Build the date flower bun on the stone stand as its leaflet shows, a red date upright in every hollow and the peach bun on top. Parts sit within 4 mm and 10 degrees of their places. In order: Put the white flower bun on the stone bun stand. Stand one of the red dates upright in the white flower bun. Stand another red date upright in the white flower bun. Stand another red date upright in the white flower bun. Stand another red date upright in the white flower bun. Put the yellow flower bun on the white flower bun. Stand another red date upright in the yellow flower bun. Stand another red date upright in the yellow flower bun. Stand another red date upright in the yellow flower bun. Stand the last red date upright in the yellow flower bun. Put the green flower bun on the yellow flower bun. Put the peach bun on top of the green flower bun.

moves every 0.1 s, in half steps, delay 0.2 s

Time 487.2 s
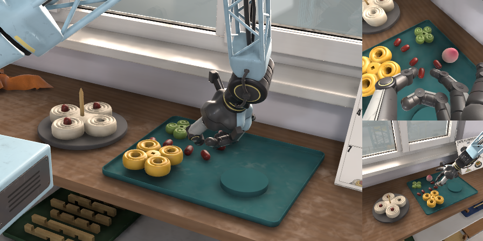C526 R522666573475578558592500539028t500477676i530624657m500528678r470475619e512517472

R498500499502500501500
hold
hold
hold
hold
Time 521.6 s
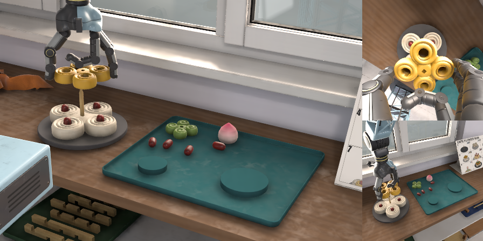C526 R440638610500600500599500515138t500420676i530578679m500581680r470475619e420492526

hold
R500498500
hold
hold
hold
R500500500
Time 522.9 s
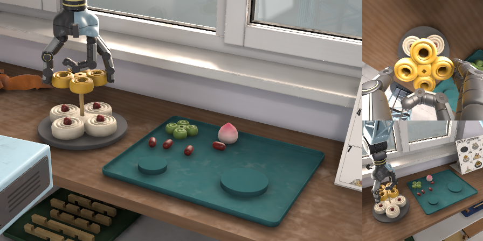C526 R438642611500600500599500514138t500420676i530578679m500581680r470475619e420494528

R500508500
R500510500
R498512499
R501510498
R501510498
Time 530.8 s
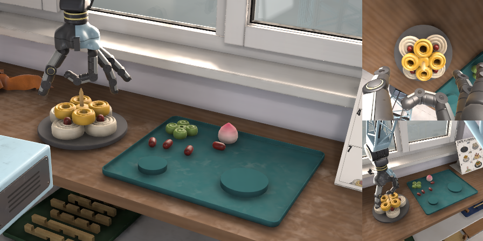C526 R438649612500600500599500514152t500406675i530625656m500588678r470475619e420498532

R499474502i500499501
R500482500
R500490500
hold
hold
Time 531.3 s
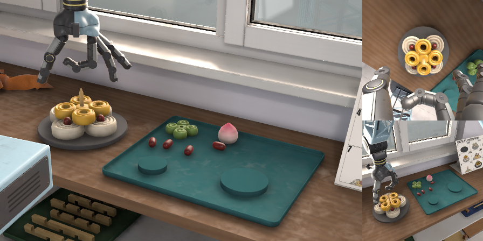C526 R438641611500600500599500514152t500406675i530625656m500588678r470475619e419494528

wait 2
Rt500497498
Rt500507503m500494502
Rt500509504
Rt500509504m500494502
Rt500509504m500493502
Rt500509503m500493502
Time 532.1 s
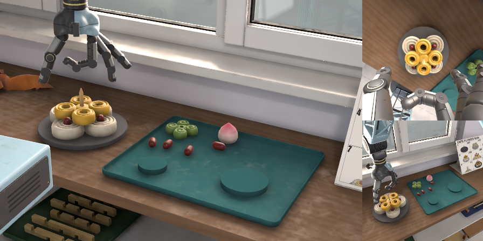C526 R438641612500600500599500514149t500411678i530625656m500583680r470475619e419494528

Rt500509503m500493502
Rt500509503m500493502
Rt500509503m500493502
Rt500509502m500493501
Rt500509502m500493501
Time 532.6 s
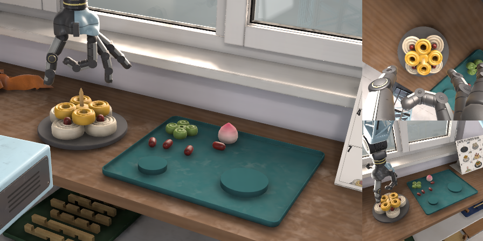C526 R438641612500600500599500514127t500423682i530625656m500573683r470475619e419494528

Rt500509502m500493501
Rt500509502m500493501
R505498498t500510502m500493501
R510498495502502501500t500509501m500493501
R518500491504504501500m500493501
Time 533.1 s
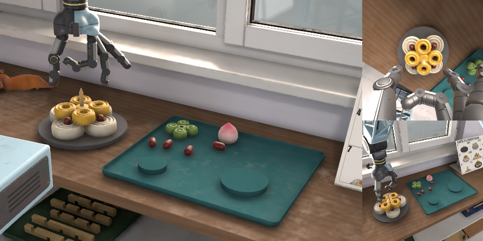C526 R438641612500600500599500514104t500436685i530625656m500563684r470475619e419494528

R526500486506504500500t500505500m500493500
R531500483508504501500t500505500m500493500
R534498482510504501500t500505500m500493500
R536498481510504501500t500505500m500493500
R537498479508506501500t500504500m500493500
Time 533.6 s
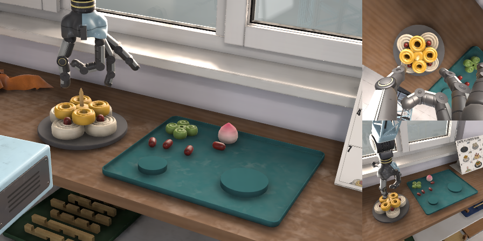C526 R445641608500600505599500510084t500445686i530625656m500552685r470475619e422492525

R539498479508506501500t500504500
R539500479510506501500t500504500m500496500
R539502479510506501500t500503499
R538502481510506501500t500503499m500498499
R537502483511504499500t500503499
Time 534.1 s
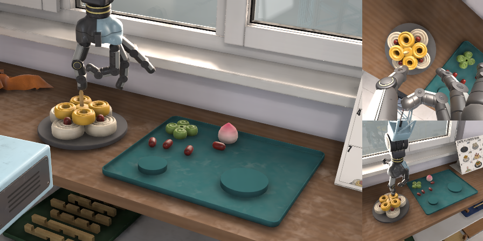C526 R455641603499599514600500505070t500451686i530625656m500544685r470475619e429488519

R538500481511504499500t500504499m500499499
R536500481510506501500t500504499m500498499
R536502483510506501500t500504499m500497499
R536502481511506499500t500505499
R536502481509506499500t500505499m500497499
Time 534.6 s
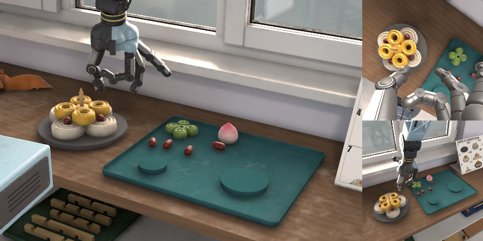C526 R465641598500597524600500500061t500457684i530625656m500541684r470475619e437485513

R536504481508506501500t500504499
R537506483510506501500t500504499m500497499
R539506479511506499500t500504499m500497499
R536506481511506499500t500504499
R534508482509506499500t500504499m500498499
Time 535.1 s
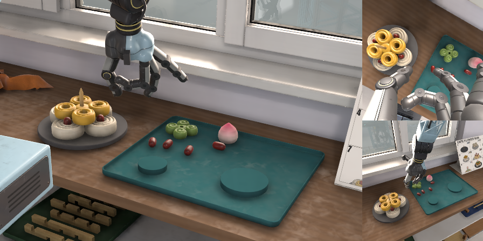C526 R475642594502595532600500495051t500463683i530625656m500537682r470475619e446484507

R538510481509506499500m500498499
R536508481511506499500t500503498m500498499
R536508481511506499500m500498499
R537510483511506499500t500503498m500498499
R535512484511506499500t500504498m500498499
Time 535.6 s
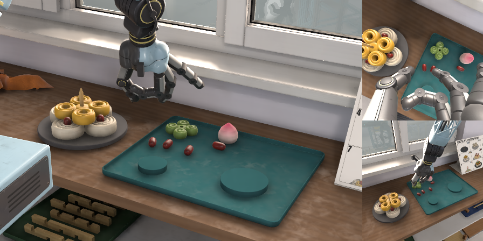C526 R484644589505591540599499489043t500468681i530625656m500534681r470475619e459485500

R536514483511506499500t500504498m500498499
R534514482511506499500t500504498m500498499
R533516484511506499500t500504498m500498499
R533516484511506499500t500504498m500498499
R532518486511506498500t500504498m500498499
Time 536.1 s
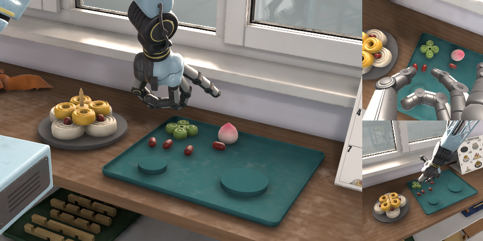C526 R494648584508587548599500483035t500473678i530625656m500531679r470475619e475489491

R532520486511506498500
R530524485513506498500
R529526484513508498500
R525530488513508498500
R518534491511506498500
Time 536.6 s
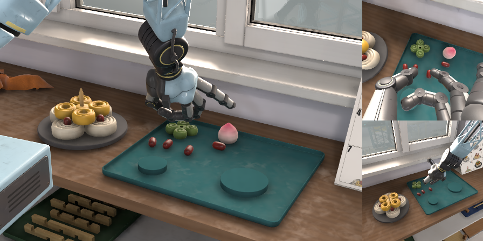C526 R503653580513582556597500478029t500477676i530625656m500529678r470475619e493498480

R513538492510504497500
R510540491507504498500
R506538494507504498500
R506532496507504498500
R503522497
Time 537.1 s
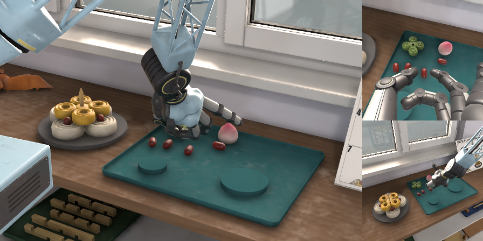C526 R507663578518576562596500473029t500477676i530625656m500529678r470475619e508511474

R501514498
hold
hold
hold
hold
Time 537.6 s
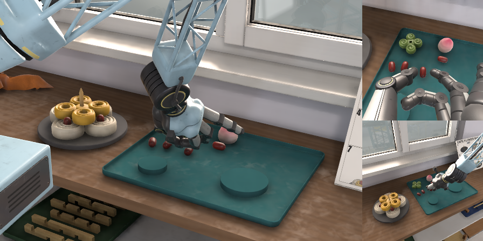C526 R508667577519575564596500471029t500477676i530625656m500529678r470475619e513519473

R500502500
R500504500
R499506502500502500500
R501508503
R501510503
R500510500500502500500
R498510499
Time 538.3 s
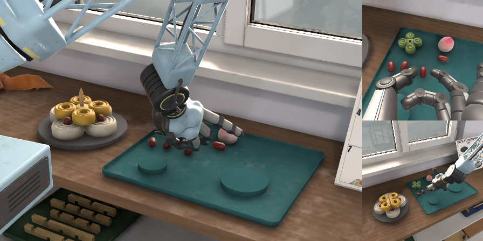C526 R508669578520575563596500471029t500477676i530625656m500529678r470475619e514520474

R497512501
R500512500
R500512500
R500512500
R500512500
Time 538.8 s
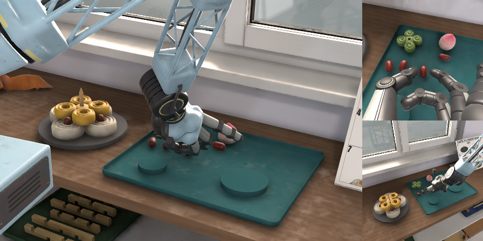C526 R508672578520575563595500470029t500477676i530625656m500529678r470475619e515523475

R502510501
R502508501
hold
R500504500
hold
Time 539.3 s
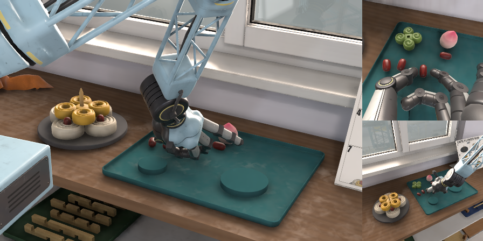C526 R508675578520575563595500470029t500477676i530625656m500529678r470475619e517525476

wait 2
Rt500504501m500497501
Rt500503501
Rt500504501
Rt500505500m500497501
Rt500506499m500497500
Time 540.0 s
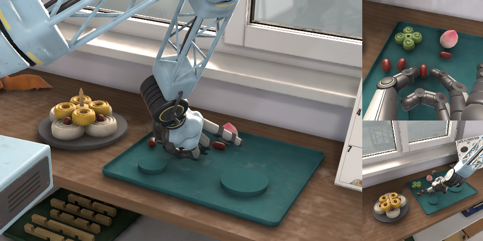C526 R508675578520575563595500470025t500479677i530625656m500527679r470475619e517526476

Rt500506499m500496500
Rm500496499
Rt500504499m500496499
Rt500505499
Rt500507498m500496499
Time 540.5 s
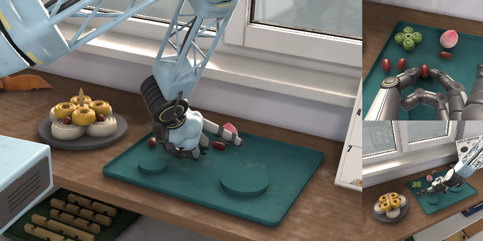C526 R508675578520575563595500470016t500485676i530625656m500524680r470475619e517526476

Rt500507498
hold
R500498500
R500492500
R500482500
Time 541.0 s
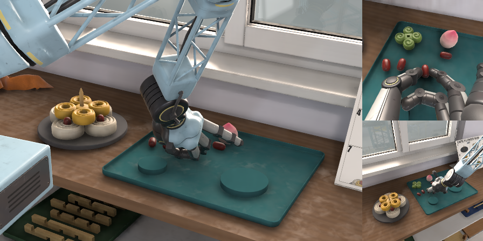C526 R508675578520575563595500470014t500488676i530625656m500525680r470475619e517526476

R500464500497500501500
R497450501493500502500
R492446506484494503500
R487450513477488505500
R484456516477488507500
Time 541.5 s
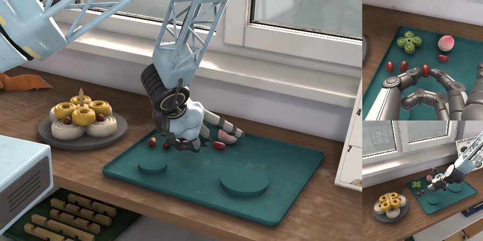C526 R508668578520576562595500470014t500489676i530625656m500526680r470475619e512517476

R483466513477488505500
R485472514479488506500
R485478514480488504500
R485482514480488502500
R483482513480488502500
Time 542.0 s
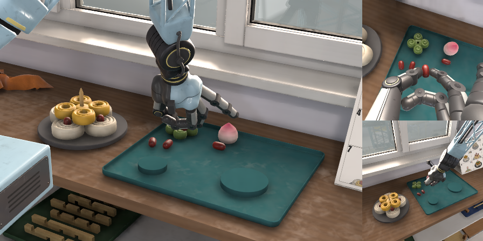C526 R504658581509587548598500480014t500489676i530625656m500526680r470475619e488498489

R481482513480486502500e424482555
R482482515478484501500e435490550
R482484517475482500500e436496552
R477484518473480499500e438500553
R475484519473478499500e443504550
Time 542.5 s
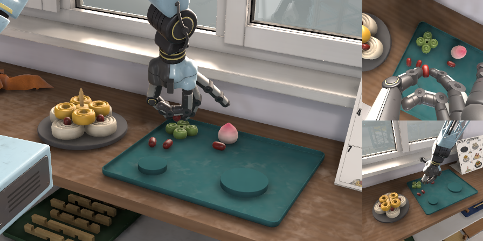C526 R499653584502594533600500493014t500489676i530625656m500526680r470475619e469492503

R476484519475478498500
R478484520476478496500
R476484519476476496500
R475486519478476497500
R474488521479476495500
